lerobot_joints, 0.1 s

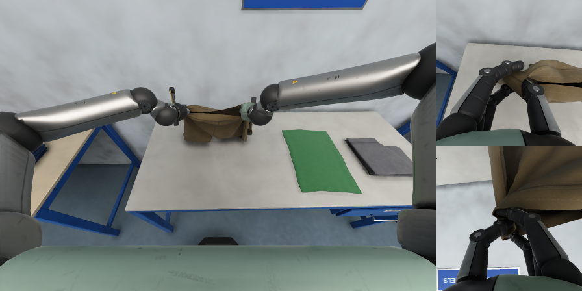R joints 110 29 -126 107 -45 -43 70, 701 -142 1121, 81 -1 -59, 1 100 0, 0, tips 0 -2 141, 23 -12 141, 0 12 150, -23 -12 140. L joints 83 44 -90 108 -51 -51 -136, 699 175 1122, 81 0 -59, 0 -100 0, 0, tips 0 -2 142, 23 14 139, 0 -13 151, -23 14 139. Torso joints 858. Base. Head 0 52. Camera 132 1 1578, 61 0 -79, 0 -100 0
{"right_j1.pos": 109.9, "right_j2.pos": 28.8, "right_j3.pos": -125.6, "right_j4.pos": 106.8, "right_j5.pos": -44.5, "right_j6.pos": -42.7, "right_j7.pos": 70.3, "right_grip.pos": 0, "right_thumb_x.pos": 0.0, "right_thumb_y.pos": -1.5, "right_thumb_z.pos": 141.2, "right_index_x.pos": 23.0, "right_index_y.pos": -12.0, "right_index_z.pos": 140.5, "right_middle_x.pos": 0.0, "right_middle_y.pos": 11.6, "right_middle_z.pos": 150.0, "right_ring_x.pos": -23.0, "right_ring_y.pos": -11.6, "right_ring_z.pos": 140.4, "left_j1.pos": 83.5, "left_j2.pos": 44.4, "left_j3.pos": -90.4, "left_j4.pos": 107.9, "left_j5.pos": -50.7, "left_j6.pos": -51.3, "left_j7.pos": -135.8, "left_grip.pos": 0, "left_thumb_x.pos": 0.0, "left_thumb_y.pos": -1.8, "left_thumb_z.pos": 142.2, "left_index_x.pos": 23.0, "left_index_y.pos": 14.5, "left_index_z.pos": 139.2, "left_middle_x.pos": 0.0, "left_middle_y.pos": -13.1, "left_middle_z.pos": 151.1, "left_ring_x.pos": -23.0, "left_ring_y.pos": 14.3, "left_ring_z.pos": 139.5, "t1.pos": 858.2, "forward.pos": 0.0, "left.pos": 0.0, "turn_left.pos": 0.0, "pan.pos": 0.0, "tilt.pos": 51.9}

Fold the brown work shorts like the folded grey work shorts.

{"right_j1.pos": 109.0, "right_j2.pos": 29.3, "right_j3.pos": -125.6, "right_j4.pos": 109.2, "right_j5.pos": -45.7, "right_j6.pos": -44.6, "right_j7.pos": 71.9, "right_grip.pos": 0, "right_thumb_x.pos": 0.0, "right_thumb_y.pos": 17.7, "right_thumb_z.pos": 128.3, "right_index_x.pos": 23.0, "right_index_y.pos": -14.1, "right_index_z.pos": 139.2, "right_middle_x.pos": 0.0, "right_middle_y.pos": -15.4, "right_middle_z.pos": 137.4, "right_ring_x.pos": -23.0, "right_ring_y.pos": -14.4, "right_ring_z.pos": 139.2, "left_j1.pos": 82.6, "left_j2.pos": 44.9, "left_j3.pos": -90.6, "left_j4.pos": 109.9, "left_j5.pos": -52.5, "left_j6.pos": -52.4, "left_j7.pos": -133.9, "left_grip.pos": 0, "left_thumb_x.pos": 0.0, "left_thumb_y.pos": -20.8, "left_thumb_z.pos": 128.1, "left_index_x.pos": 23.0, "left_index_y.pos": 14.7, "left_index_z.pos": 139.1, "left_middle_x.pos": 0.0, "left_middle_y.pos": 16.3, "left_middle_z.pos": 137.1, "left_ring_x.pos": -23.0, "left_ring_y.pos": 14.4, "left_ring_z.pos": 139.4, "t1.pos": 858.3, "forward.pos": 0.1, "left.pos": 0.0, "turn_left.pos": 0.0, "pan.pos": 0.1, "tilt.pos": 51.8}
